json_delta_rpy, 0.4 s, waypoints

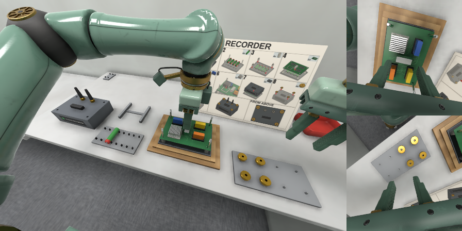R 451 -218 972, 0 0 -100, 34 94 0, 38. L 491 43 923, -1 1 -100, 100 0 -1, 54. Base. Camera 235 22 1187, 68 19 -70, 27 -96 0

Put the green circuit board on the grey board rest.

{"right": {"position": {"x": 0.1, "y": 0.3, "z": 0.0}}, "left": {"position": {"x": -0.3, "y": -0.3, "z": -22.9}, "rotation": {"roll": -0.6, "pitch": -0.3, "yaw": -0.1}}, "base": {"forward": 0.2, "left": -0.2, "turn_left": 0.0}}
